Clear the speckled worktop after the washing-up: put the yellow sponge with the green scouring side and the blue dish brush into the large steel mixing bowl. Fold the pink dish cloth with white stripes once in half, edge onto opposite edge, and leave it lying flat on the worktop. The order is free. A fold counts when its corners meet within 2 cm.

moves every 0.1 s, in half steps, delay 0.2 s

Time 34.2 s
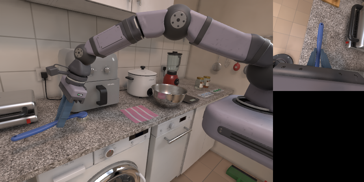C519 R431573363463592491436482575018e527479357

R577476567496514505500
R577478567496512505500
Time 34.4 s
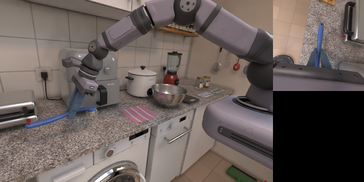C519 R438569370459591491441481579018e534469360

R576478569498512506500
R574478568497514507500
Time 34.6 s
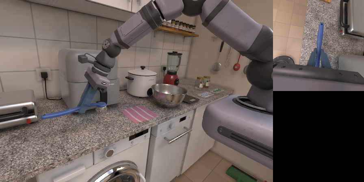C519 R447566378456590492446481582018e540462363

R575478566495514506500
R574478568496512505500
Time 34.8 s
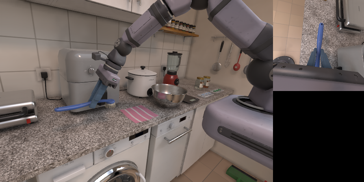C519 R455563386454588493450481585018e546457365

R574478568496512505500
R576478569495514506500
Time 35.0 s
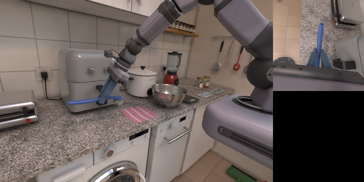C519 R463561393451587494456481588018e552453368

R576478569497514507500
R576478569498514506500
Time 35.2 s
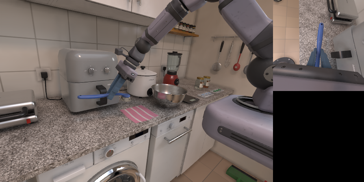C519 R471558401448585495461481590018e557450370

R574476568496514505500
R574476568495512506500
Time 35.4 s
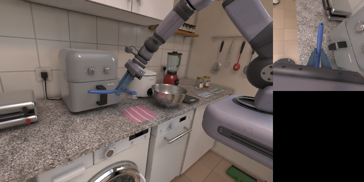C519 R479556409445584496466482592018e563448372

R576478569497512507500
R574478570497514507500
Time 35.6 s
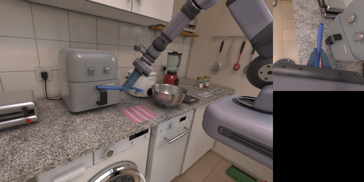C519 R487553417443582498472482594018e568446373

R576480569495514506500
R576484569495514506500
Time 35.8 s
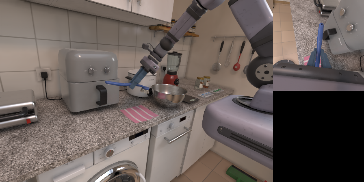C519 R496550424441581500476483596018e573446375

R576488572495512506500
R576490572495512506500
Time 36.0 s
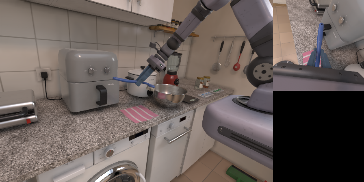C519 R504548432438579501482484597018e577445378

R576494572494512508500
R576498569494512508500
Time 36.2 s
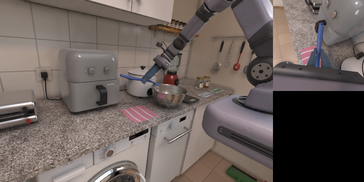C519 R512547440437577503487486598018e580446381

R577498570495512509500
R576498572495512509500
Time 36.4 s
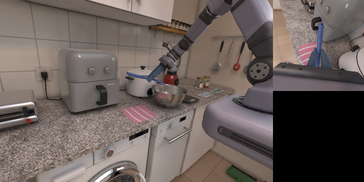C519 R521546448434575504492488599018e584448385

R576498572492512509500
R574500570494512508500
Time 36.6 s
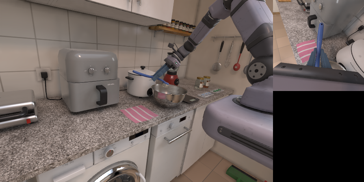C519 R529546456432573505496490599018e588451390

R576500569494512508500
R574498568494512508500
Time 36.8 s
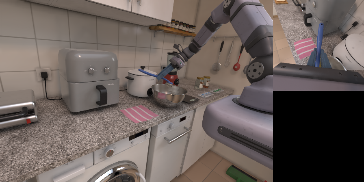C519 R537545464430571506501493600018e592455395

R568502562494512508500
R544514544497510507500
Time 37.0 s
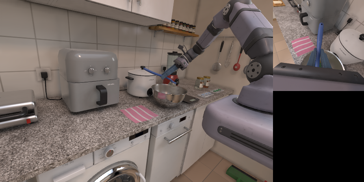C519 R546545472428569507506496600018e596460399

R521522522498506506500
R505516507
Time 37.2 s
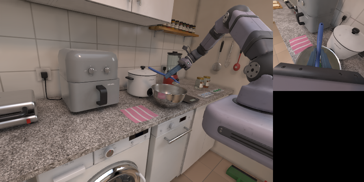C519 R553545479426567508510499600018e600466404

hold
hold
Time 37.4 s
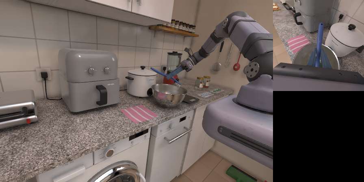C519 R556548482425565509512500599018e602469406

hold
hold
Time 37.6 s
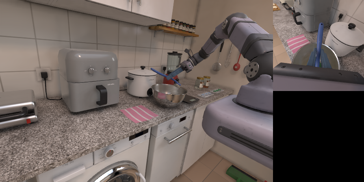C519 R556549482425565509512500599018e602470406

R500516500
R500538500
R499560502
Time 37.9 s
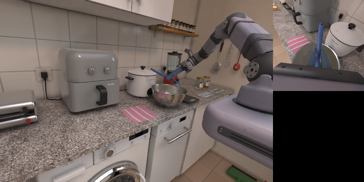C519 R556549482425565509512500599018e602470406

R497574503500502500500
R499576502
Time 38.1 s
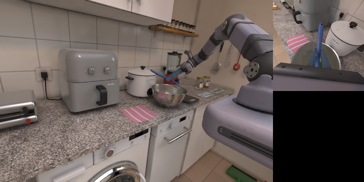C519 R556553482425565509512500599018e602472407

R500570500
R500554500
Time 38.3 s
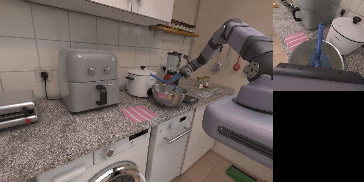C519 R556561482425565509513500599018e602476410

R499540502
R499530502
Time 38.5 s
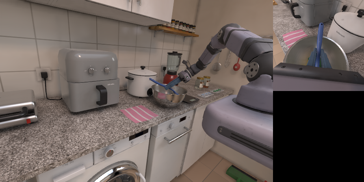C519 R556569482425565510513500599018e603480412

R500526500500500500528
R502516501
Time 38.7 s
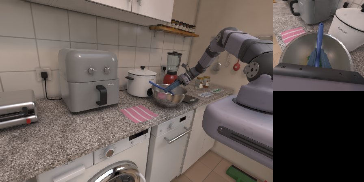C519 R556573482425565510513500599018e603483413

hold
hold
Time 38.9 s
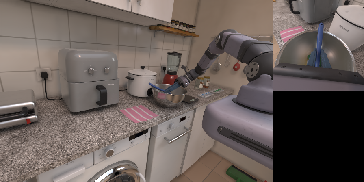C519 R555576482425565510513500599019e603485414

hold
hold
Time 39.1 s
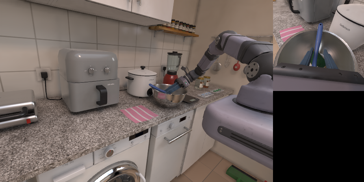C519 R556577482425565510513500599046e603486414

R500478500
R497454497498502499500
R487432487
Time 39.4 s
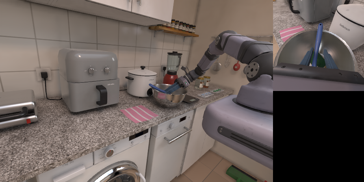C519 R556577482425565510513500599046e603486414

R476422478497502495500
R469436472490510487500
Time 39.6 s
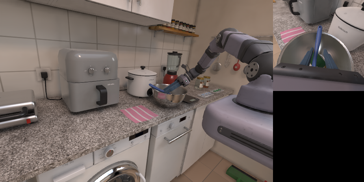C519 R555572482425565510514501599046e602482413

R461462466485518480500
R453482459482522478500
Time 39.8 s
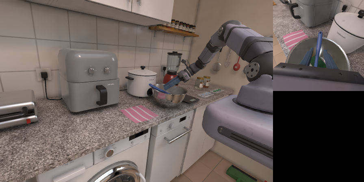C519 R553564480426567510515501599046e601474409

R450492454480522476500
R445500450482522475500
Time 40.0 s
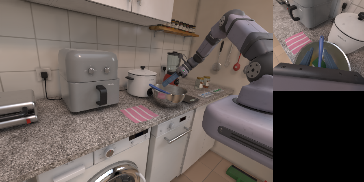C519 R549559476432572511522505597046e596466404

R440504447482522475481
R439504445482522475500
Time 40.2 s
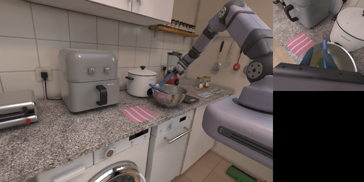C519 R543558471440579512531510595046e591460399

R440504447482524475500
R446510449480524476500
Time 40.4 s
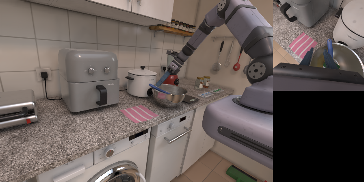C519 R537558465449585511540512591038e585456395

R452518454482524478500
R466528465483524476500
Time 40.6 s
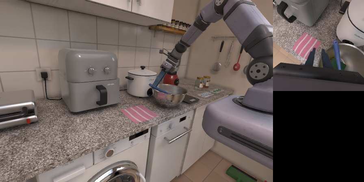C519 R530559459458590509549514586027e580454391

R480540476487526474500
R494554488490526474500
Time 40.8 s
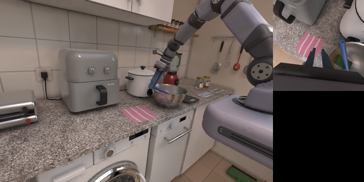C519 R525561454467594506557515580027e575454389

R504564495492526475500
R512568502492528475500
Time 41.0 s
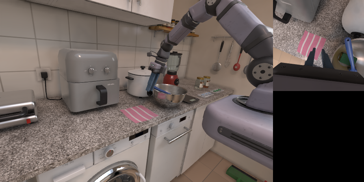C519 R523565451477597504566512574027e570456390

R515572504493526477500
R513576506495518483500
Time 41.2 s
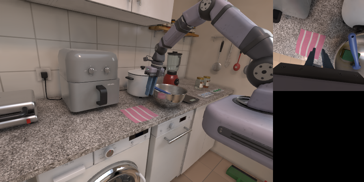C519 R523572450487599503574508567027e566461393

R511578506499508492500
R509564505
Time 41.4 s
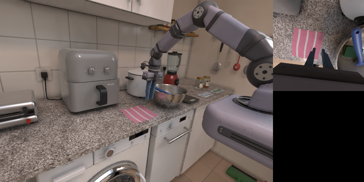C519 R525580451497600501581502559027e562467396

R507546503
R505524504
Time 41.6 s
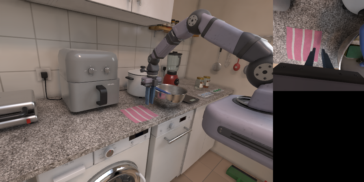C519 R526589451500600500583500556027e560473399

hold
hold
